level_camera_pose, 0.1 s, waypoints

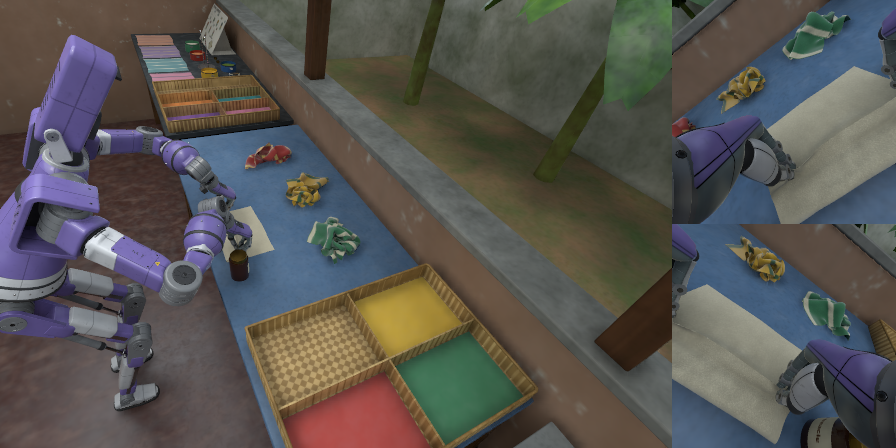R -251 986 952, -15 99 -8, 88 17 45, 0, tips 15 44 122, 21 54 125, 4 53 124, -13 49 122. L -340 986 1138, -15 99 -8, -88 -17 -45, 0, tips 17 -42 125, 24 -49 125, 4 -44 124, -12 -47 122. Base. Camera 1025, 7 66 75, 99 -11 0
R437747488485599492588517545000t500500500i500500500m500500500r500500500 L415747534485599492412483455000t500500500i500500500m500500500r500500500 B500500500

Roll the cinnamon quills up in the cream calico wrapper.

R438747488480597490587523544000t501507497i499493497m500499500 L416747535480597490413478456000t500481492i496512494m500502499
